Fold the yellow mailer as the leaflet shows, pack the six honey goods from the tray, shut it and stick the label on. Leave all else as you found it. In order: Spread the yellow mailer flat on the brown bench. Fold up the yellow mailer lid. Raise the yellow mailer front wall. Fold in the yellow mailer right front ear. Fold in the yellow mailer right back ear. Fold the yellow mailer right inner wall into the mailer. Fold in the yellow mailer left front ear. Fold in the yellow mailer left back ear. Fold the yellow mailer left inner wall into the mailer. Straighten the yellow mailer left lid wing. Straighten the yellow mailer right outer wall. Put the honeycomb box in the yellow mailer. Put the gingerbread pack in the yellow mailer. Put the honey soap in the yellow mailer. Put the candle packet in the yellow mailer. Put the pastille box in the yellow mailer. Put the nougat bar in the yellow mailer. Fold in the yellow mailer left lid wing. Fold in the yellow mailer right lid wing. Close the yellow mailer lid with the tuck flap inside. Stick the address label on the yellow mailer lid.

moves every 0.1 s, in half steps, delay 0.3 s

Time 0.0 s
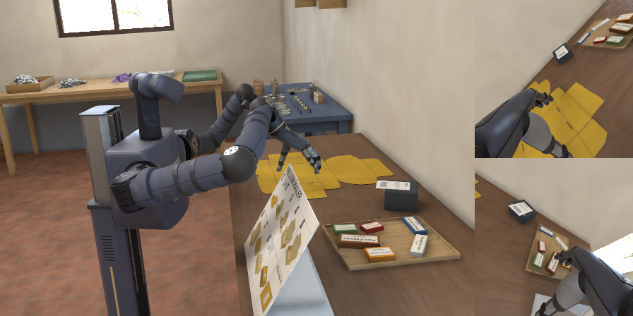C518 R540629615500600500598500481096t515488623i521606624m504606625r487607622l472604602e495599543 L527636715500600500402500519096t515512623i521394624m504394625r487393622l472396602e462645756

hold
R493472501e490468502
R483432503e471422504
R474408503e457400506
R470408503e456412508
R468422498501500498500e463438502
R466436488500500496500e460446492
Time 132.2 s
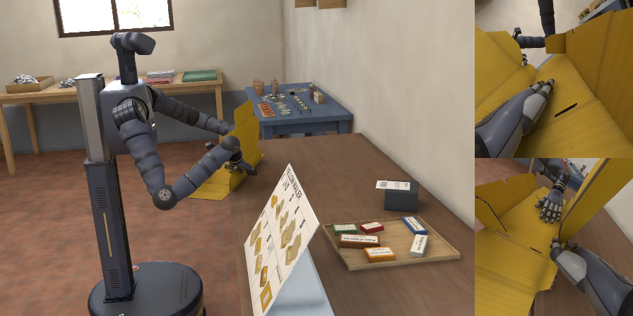C518 R488679714482598501543507590041t559594570i529646594m504653602r482645597l460623585e427664657 L489697788495595468519532593032t556396574i527355595m505344599r482354596l460377585e433639860

R511502492508500524500i502500500 Li500502503
R510504489508500524500i502496504 Li500502503
R511504487507500523500i501496505 Li500503503m500505506
R511504487507500523500 Li500502503m499506506
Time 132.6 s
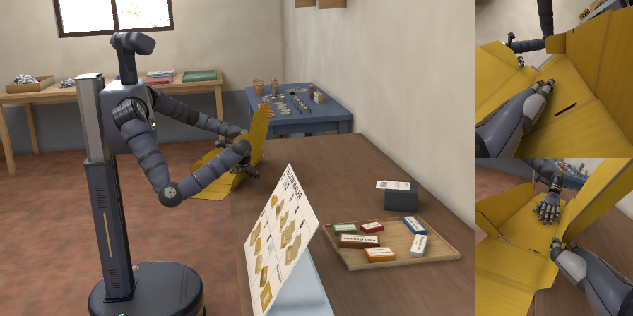C518 R489679713465593507541509591041t559594570i526647592m504653602r482645597l460623585e432662659 L489697788495594468519533592031t556396574i527355595m505345600r483354597l460377585e433639860

R511504487508500524500e523480493 Li500503503m499506506r500502501
R513504477510494512500e518474476
R517504461509488495500e510472465 Li500501501m499506506
R515506456511484487500e502480468 Li500503503r500502501
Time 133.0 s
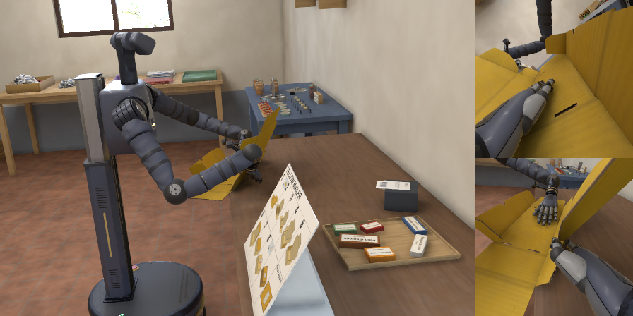C518 R491679711448585512539511591039t559594570i527643597m504653602r482645597l460623585e437660659 L489697788495594467519533592031t556396574i527356596m505346600r483354597l460377585e433639860

R511508454511484486500e498488477 Lm499506507r500501501
R505508453511486486500 Lr500501500
R499510455510490485500 Lr500500499
R494514453508494484500 Lm500506507
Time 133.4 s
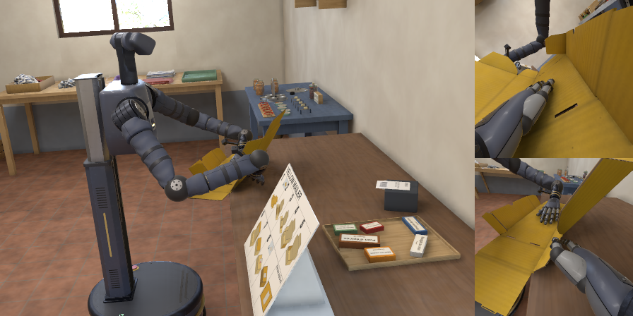C518 R494681702453587514530501596039t559594570i527643597m504653602r482645597l460623585e438655653 L488697787495594467520533592030t556396574i527356596m504346601r482355597l460377585e433639860

R490516448508496484500 Lm500507507r500501502
R490518453506496483500 Lr500500502
R494520466506498483500 Li500503504m500507508
R497522483507500481500 Lr500499500
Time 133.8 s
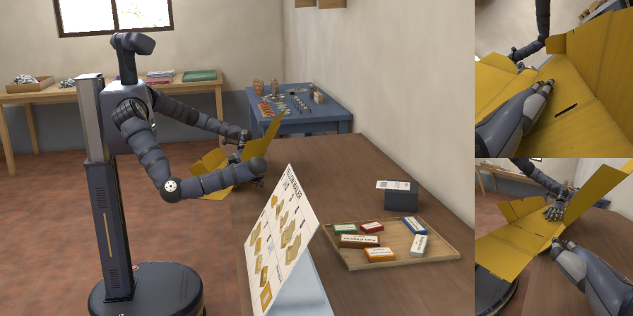C518 R493684691462591517524491597039t559594570i527643597m504653602r482645597l460623585e432655647 L488697787495594467519533592030t556396574i527356596m504346601r482356596l460377585e433639860

R496522494510502480500 Lr500500501
R496520498510504478500
R498522499510506476500 Li500503503r500501501
R500524500510506476500 Lm499507507r500499498
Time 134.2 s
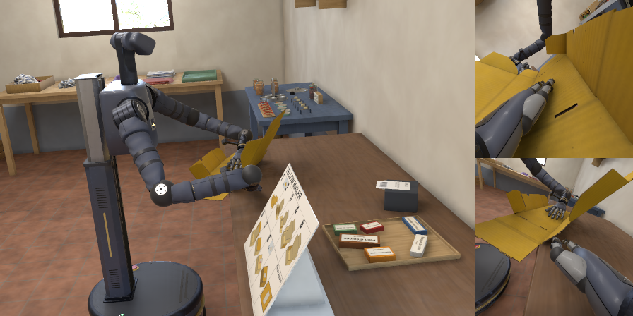C518 R492688687476594523521482596039t559594570i527643597m504653602r482645597l460623585e425657644 L489697787495594467519533592030t556396574i527356597m505346601r482354597l460377585e433639860

R499524502511504477500e459522511 Lr500500499
R493522514510504478500
R486522529510506480500
R489516523507504486500 Li500502502
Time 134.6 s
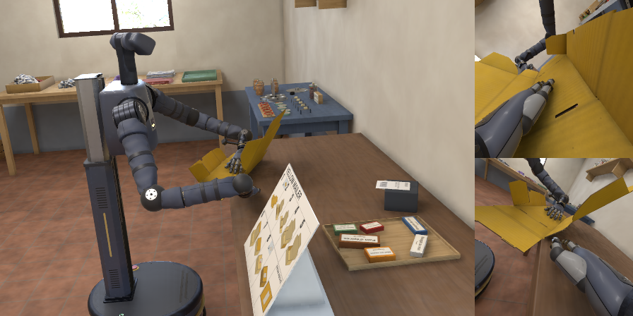C518 R492693687494595531521471593039t559594570i527643597m504653602r482645597l460623585e416661645 L488696787495594467519533592029t556396574i527357597m504347602r482356599l460377585e433639860

R495506511 Lr500499498
Lr500499497
Lr500499497
Lr500499497
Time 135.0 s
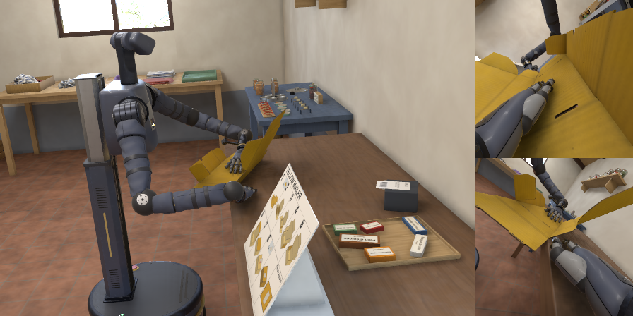C518 R491696691505593536520464591039t559594570i527643597m504653602r482645597l460623585e409664647 L488696787495594467519533592029t556396574i527357597m504347602r482356599l460377585e433639860

R488500503498502499500 Li500501502r500499496
R472498507499504497500 Lr500498495
R465496508499506497500 Lr499498495
R467496508500506496500 Li500503503r500499499
R468494511499506497500 Li500504504
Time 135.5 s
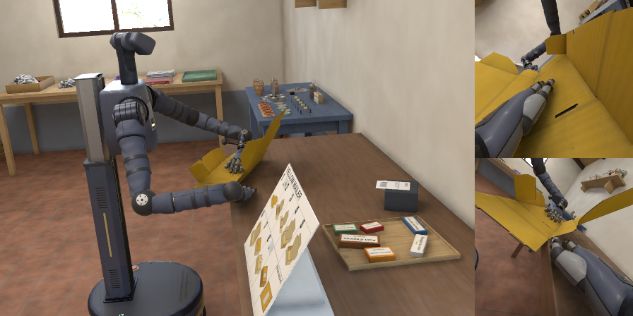C518 R489696692505594535521465591039t559594570i527643597m504653602r482645597l460623585e406665646 L489697787495594467520533592030t556396574i527356597m504346601r482355597l460377585e433639860

R468492516500506500500 Li500503503r500501503
R470488516500506500500i501501499 Li500502502r500502503
R471486519500506500500i502501499e466504506 Lm500507508
R474484521498508499500i504501498 Lm500508508
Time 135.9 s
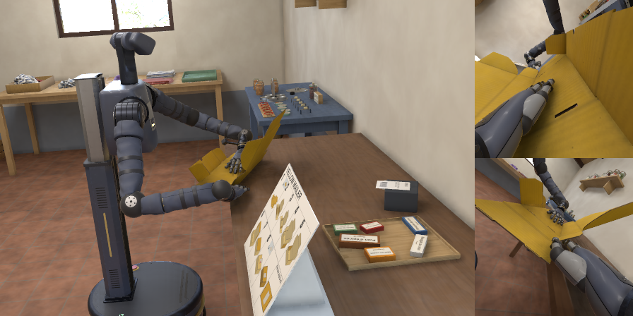C518 R482694694509594534524465590039t559594570i526643597m504653602r482645597l460623585e396665645 L488697787495594467519533592030t556396574i527357597m504346601r482354595l460377585e433639860

R475486524496508500500i505501497
R477486524495508502500i505501497
R481486526494508504500i504502498
R489490519i501501500
